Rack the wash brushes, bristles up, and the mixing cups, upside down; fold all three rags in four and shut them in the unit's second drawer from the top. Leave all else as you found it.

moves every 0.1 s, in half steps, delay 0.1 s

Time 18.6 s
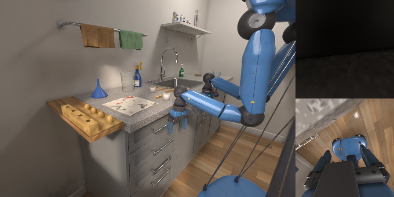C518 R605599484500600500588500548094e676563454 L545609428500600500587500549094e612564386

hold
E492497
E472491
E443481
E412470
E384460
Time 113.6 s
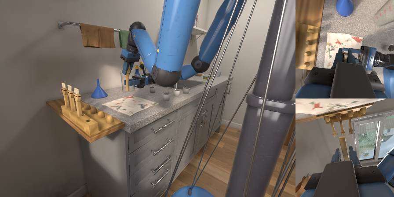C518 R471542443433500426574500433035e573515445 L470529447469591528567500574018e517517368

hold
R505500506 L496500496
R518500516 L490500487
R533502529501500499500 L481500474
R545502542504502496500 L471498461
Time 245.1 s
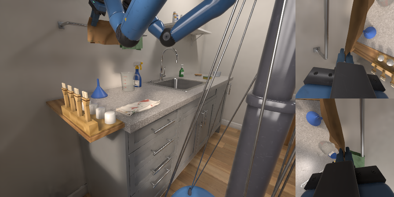C518 R452465500450575544445433550008e530482455 L423465467451575544556566450007e482485404

R512552486499500499500 L513550488
R512550489 L512552489499500499500
R510554490497500497500 L510552490496500496500
R510556490496500496500 L510552490496500496500
R509554492495500494500 L509554492496500496500
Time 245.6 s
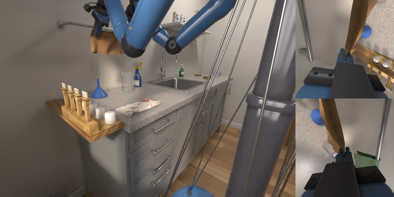C518 R456481496452576543443435551008e538493450 L427480464452577543557564449007e488496396

R507554493495500494500 L510556493495500494500
R507554493495500494500 L509558495495500494500
R509554492493500493500 L507556493495500494500
R509552492493500493500 L506554492493500493500
R509552495495500494500 L506552492493500493500
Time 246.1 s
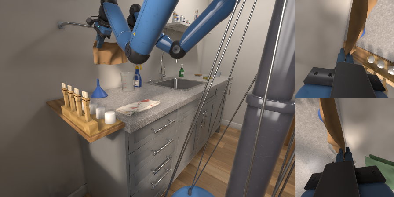C518 R458496494456581539440442555008e543498449 L429496462457582538561558446007e492502391

R509554495495500494500 L507554493495500494500
R509554495495500494500 L507554493495500494500
R509554495495500494500 L507554493495500494500
R507552493495500494500 L507554493495500494500
R507552493495500494500 L509556492495500494500
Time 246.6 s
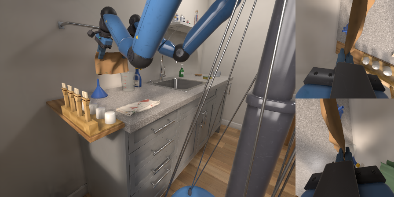C518 R460511493461586534436448557008e548502447 L431512460462586534564551443007e495505387

R507552496495500494500 L507554493495500494500
R507550496495500494500 L507554493495500494500
R507550493495500494500 L506550495495500494500
R506548495495500494500 L506548495495500494500
R504546496495500494500 L506546497495500494500
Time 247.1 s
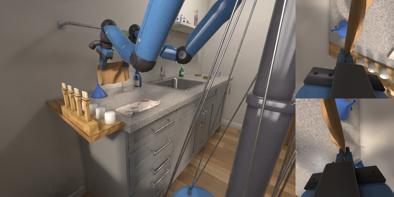C518 R462524491466589530434455560008e550504446 L432525459466589529567545440007e497507384

R504546496495500494500 L506544497496500496500
R504546496496500496500 L503542497496500496500
R504544496496500496500 L503542497495500494500
R504544496496500496500 L503542497496500493500
R503542497496500496500 L503542497497500494500
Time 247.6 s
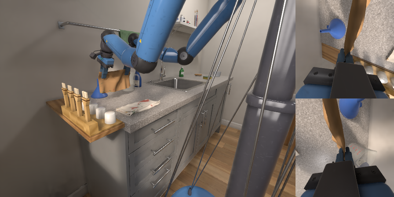C518 R463538490471592526432461562008e552504446 L433538458471592525569538438007e498508383

R503540497495500494500 L504542496496500496500
R503530497 L503532497
R503520497499500499500 L501520499497500497500
R501510499 L501508499
hold
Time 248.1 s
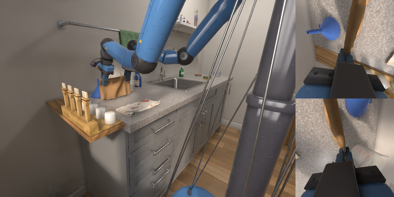C518 R463547490475594523430466563008e552505446 L434548457475594522570533437007e498508383

hold
R501500499
hold
hold
hold
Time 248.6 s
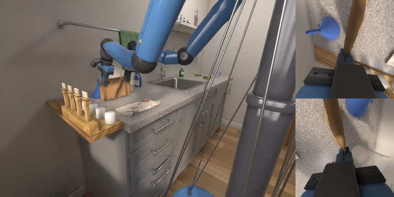C518 R463548489474594523430466563008e552505446 L434548457475594522570533437007e498508383

hold
hold
hold
hold
hold
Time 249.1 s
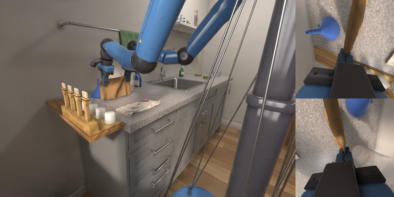C518 R463548489474594523430466563008e552505446 L434548457475594522570533437007e498508383

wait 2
R501504499 L503506497501500501500
R504510496501500501500 L506512495503500503500
R507520493504500504500 L509518492504500504500
R510526490505500506500 L512524489505500506500
R513526488505500506500 L513526488505500506500
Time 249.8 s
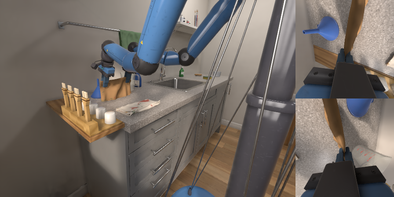C518 R464550489473593524431464563008e554506445 L435551456473593524570536438007e500510381

R513524488507500507500 L515524486505500506500
R516524488507498507500 L517522486507500507500
R516522485505500506500 L517522486507500507500
R517520484505500506500 L517520484505500506500
R519518482505500506500 L519520482505500506500
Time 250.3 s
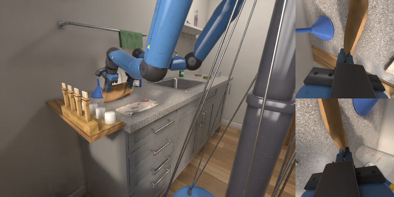C518 R468558485467590530434456560008e564512440 L440558453467590530567544440007e508515371

R519520482505500506500 L519520482505500506500
R518518481507500507500 L519520482505500506500
R519518482507500507500 L519518482507500507500
R520516484505500506500 L520518484505500509500
R519516482505500506500 L522516482504500507500
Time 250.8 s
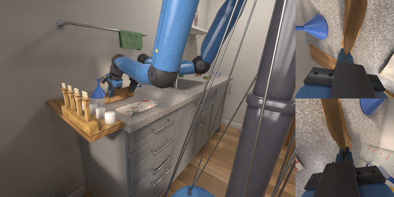C518 R473563481462586534436449557008e572516436 L444563448462586534564551443007e514518364

R519516482505500506500 L520514481505500506500
R520516481505500506500 L520512481505500506500
R523514478505500506500 L520510481505500506500
R523510478505500506500 L522510479505500506500
R522508479504500507500 L523510478505500506500
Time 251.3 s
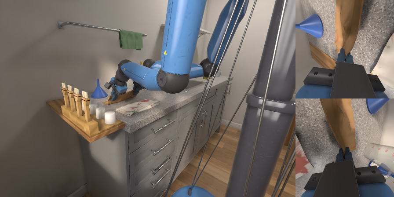C518 R479567475457582539439443555008e581518432 L450567443457582538561557445007e521520355

R522510479504500507500 L523510478505500506500
R522510479505500506500 L520508481505500506500
R517508486506500503500 L516506485504500504500
R510506493503500503500 L510504490503500503500
R504504496 L504502496
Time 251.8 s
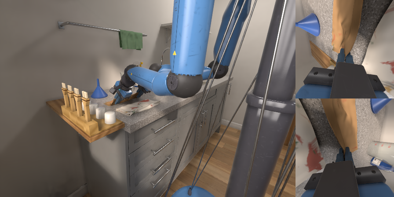C518 R485569470453577542443437552008e591520429 L456569438453578542558563448007e528520345

hold
hold
hold
hold
R500500500501500501516 L500500500501500501517
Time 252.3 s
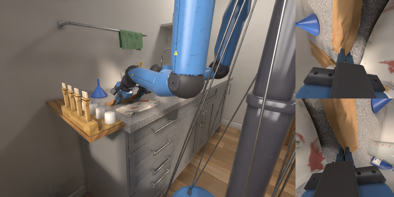C518 R485570470453577542443436552008e592520429 L457570437452577542558563448007e528520345

hold
L501500499500500500500
hold
hold
hold
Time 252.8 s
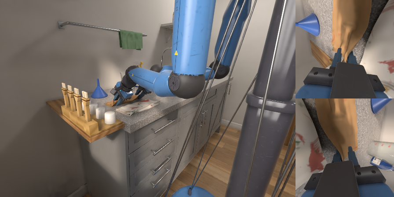C518 R485570470452577543443436552024e592520429 L457570437452577542557564449024e528520345

hold
R503494497 L501496499
R507490493 L506490497
R513482490 L512480492
R516470488 L516470485
R517462486499500499500 L515460483
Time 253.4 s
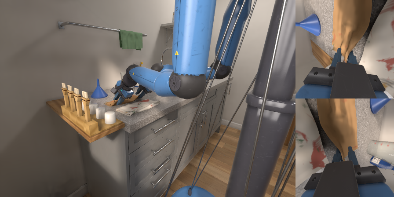C518 R487567468452577543443436552024e595520428 L458566436452577542557564449024e530520342

R512456489 L510454488499500499500
R504448496499500499500 L503448497
R497440503497500497504 L497442506499500499505
R491434514 L491436517497500497500
R487432524499500499500 L484430526497500497504
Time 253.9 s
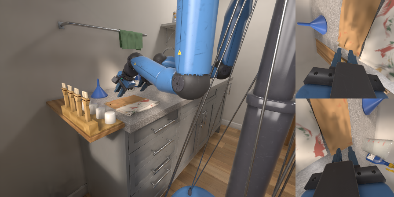C518 R489552467453578541442437553025e593520428 L460552435453578541558563448024e528520344

R484430532500500497500 L481428535
R480430540 L480430540499500499505
R480430546499500499500 L482434545
R480432549499500499505 L482436548500500500505
R480432549500500500500 L480434549
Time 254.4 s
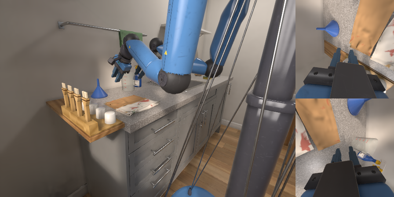C518 R484533477454579541441439553033e580518433 L454533445454579541559561447030e518519361

R479436547 L480434549
R480436546 L482434548
R482434548500500500505 L483434549500500500505
R482432548 L483434549
R483432549 L482432548
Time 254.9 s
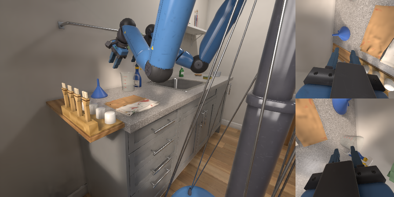C518 R478515491454579541441439553038e565512442 L449515459454579540559561447038e508513379

R482432548 L480432549
R482434548500500500505 L482432550500500500505
R482434550 L482432550
R482436550 L482432548
R480434549 L482434545
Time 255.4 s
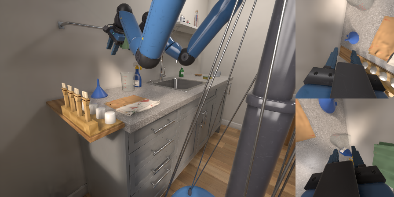C518 R473498503454579540441439553043e554504451 L444498471454579540559561447043e501503394

R479432545499502499500 L479436545499500499500
R476432542497502497500 L476436542497500497500
R472432537496500496505 L473434539497500494505
R471432536495500494500 L471432536496500493500
R469432534493500493500 L468432533493500493500
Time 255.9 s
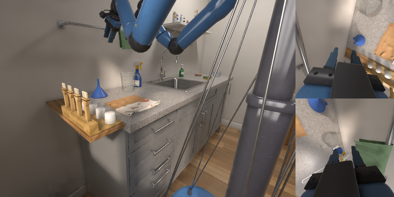C518 R467480515456581539440441554043e541489463 L438480483456581539561558446043e492487409

R468432533492500491500 L467432532492500491497
R468430533492500491505 L468432530492500491500
R467430532492500491497 L468434527492500491500
R468432530492500491500 L468434527492500491500
R472442526493500493500 L472442523493500493500
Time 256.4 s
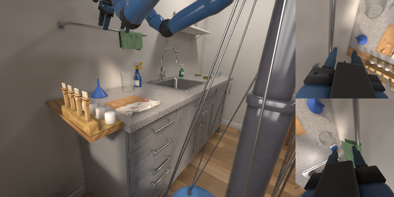C518 R457461525464587532435451559048e529463473 L428462492463587532565548442048e482462420

R480458516496500496500 L480458516497500494500
R488476508 L487476510
L496488504500500500500
hold
R501498499500500500500
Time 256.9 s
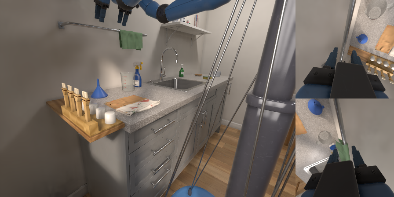C518 R452452529467590529433456560045e525447477 L423452496468590529568543440045e478444423

hold
hold
R499500499 B500496500
B500487500
B500475500
